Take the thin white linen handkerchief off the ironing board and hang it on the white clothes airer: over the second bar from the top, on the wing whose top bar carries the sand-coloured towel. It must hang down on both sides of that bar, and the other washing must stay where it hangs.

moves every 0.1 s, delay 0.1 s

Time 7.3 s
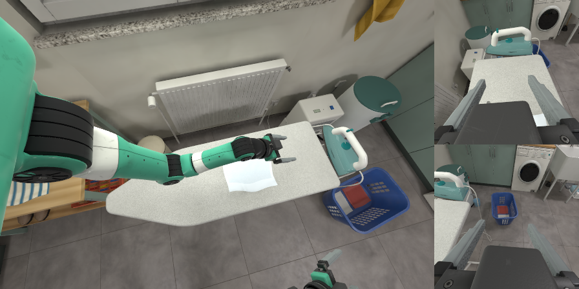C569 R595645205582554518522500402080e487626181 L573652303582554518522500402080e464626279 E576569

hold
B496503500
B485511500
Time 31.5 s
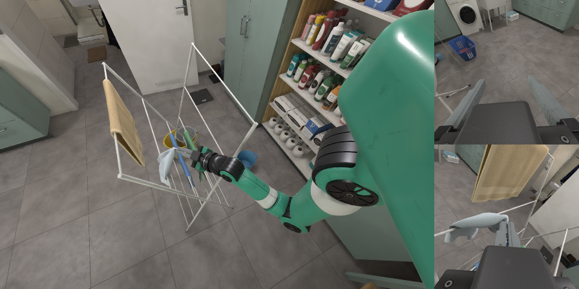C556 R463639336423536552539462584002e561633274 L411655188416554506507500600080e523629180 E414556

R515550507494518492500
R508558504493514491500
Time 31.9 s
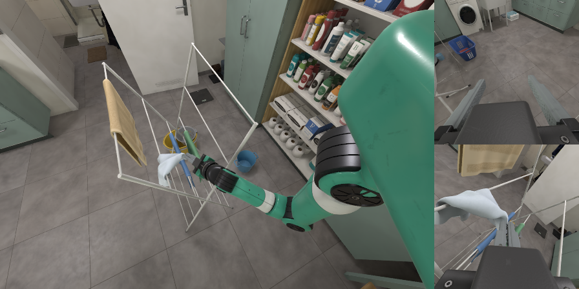C556 R468657338438547563551463578002e562633275 L411655188416554506507500600080e523629180 E414556

R484552491490497490500
R480542490490493490500
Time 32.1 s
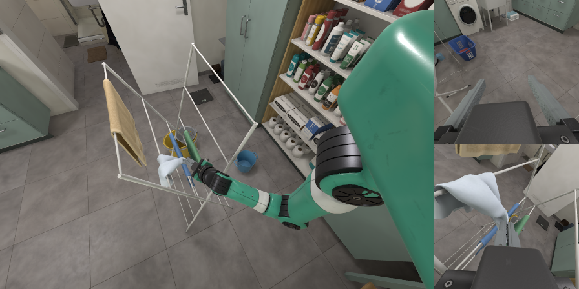C556 R466667337442554562551464578002e559633276 L411655188416554506507500600080e523629180 E414556

R481533490491492492500
R486522493494494494500
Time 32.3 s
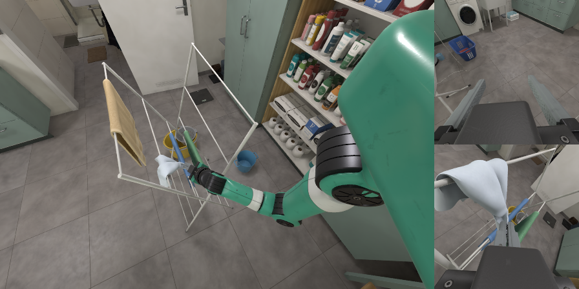C556 R462674335443560556545466583002e555633278 L411655188416554506507500600080e523629180 E414556

R493512496496496497500
hold
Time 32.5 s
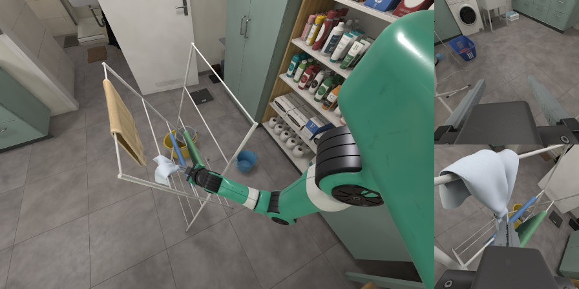C556 R460678334443564552541467585002e552633279 L411655188416554506507500600080e523629180 E414556

hold
hold
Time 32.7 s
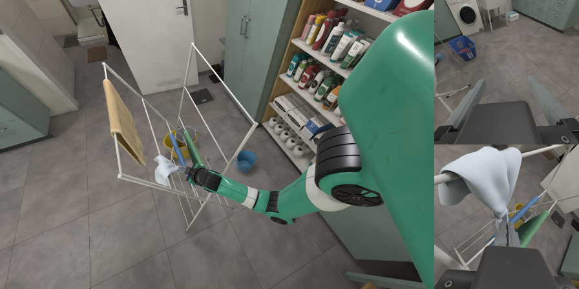C556 R460679334443565550539468586002e551633280 L411655188416554506507500600080e523629180 E414556

hold
hold
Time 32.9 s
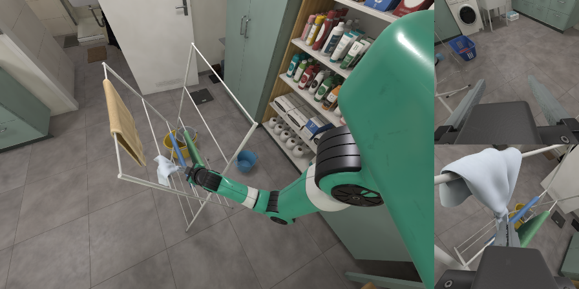C556 R460679334443565550539468586002e551633280 L411655188416554506507500600080e523629180 E414556

hold
hold
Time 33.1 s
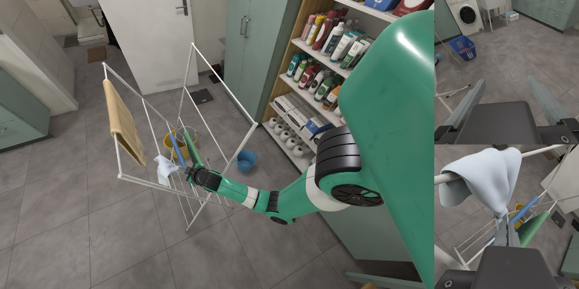C556 R460679334443565550540468586002e551633280 L411655188416554506507500600080e523629180 E414556

hold
hold
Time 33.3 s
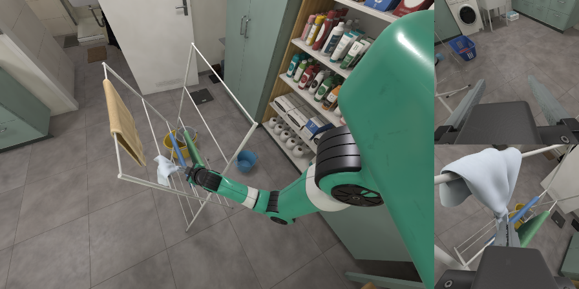C556 R460679334443565550540468586002e551633280 L411655188416554506507500600080e523629180 E414556

R500500500500500500538
hold
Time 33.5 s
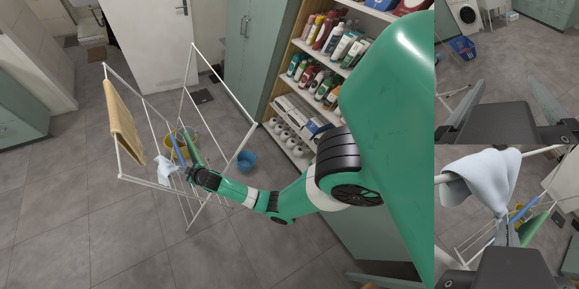C556 R460679334443565550540468586002e551633280 L411655188416554506507500600080e523629180 E414556

hold
hold
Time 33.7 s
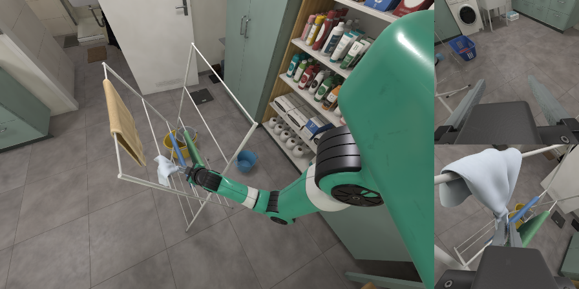C556 R460679334443565550540468586014e551633280 L411655188416554506507500600080e523629180 E414556

hold
hold
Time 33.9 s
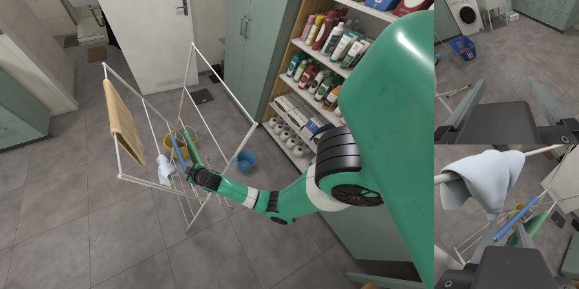C556 R460679334443565550540468586040e551633280 L411655188416554506507500600080e523629180 E414556

R505497497501500500500
R513492492502500501500
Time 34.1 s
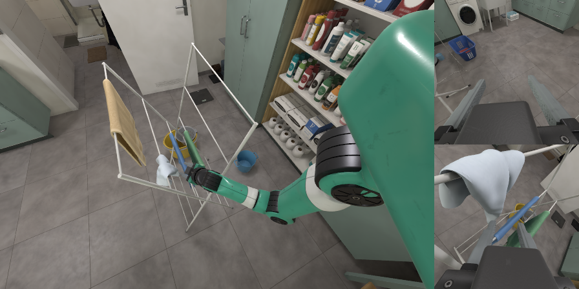C556 R460679334443565550540468586040e551633280 L411655188416554506507500600080e523629180 E414556

R524486486503501503504
R532481482504501504500
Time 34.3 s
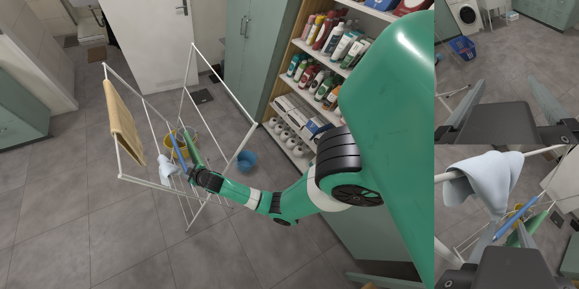C556 R462677332443564551540467586040e553633279 L411655188416554506507500600080e523629180 E414556

R535475477505499505507
R533469471505495506500
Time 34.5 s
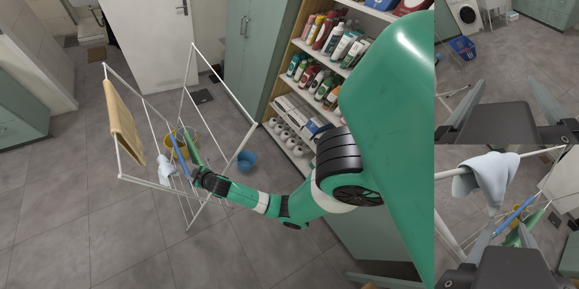C556 R468674329441561553541466585047e559633276 L411655188416554506507500600080e523629180 E414556

R529463466505492507504
R525459463505489507500
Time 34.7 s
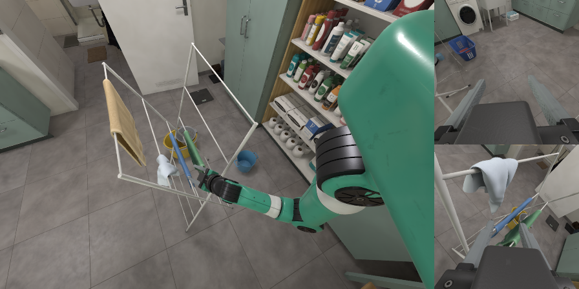C556 R474668324438558553540465585051e568632274 L411655188416554506507500600080e523629180 E414556

R522458462505488507503
R520459462505488507500
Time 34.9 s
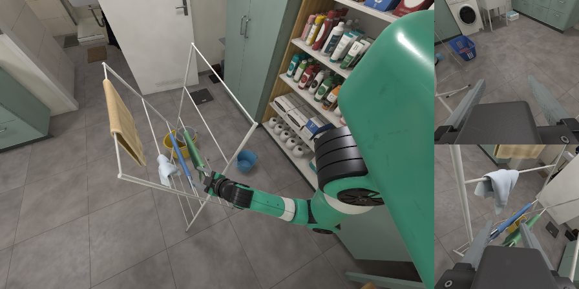C556 R478661317432554550536464586054e577629273 L411655188416554506507500600080e523629180 E414556

R518464466504489506500
R514470473503491505500
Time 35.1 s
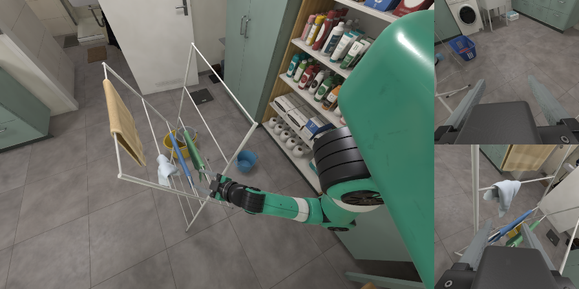C556 R482654311427550547531463588054e586626274 L411655188416554506507500600080e523629180 E414556

R509480482502494504500
R504489490
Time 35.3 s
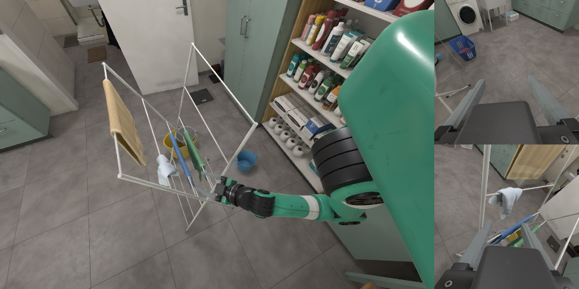C556 R484649306423547544527462589054e592623277 L411655188416554506507500600080e523629180 E414556

R501496496501498501503
hold
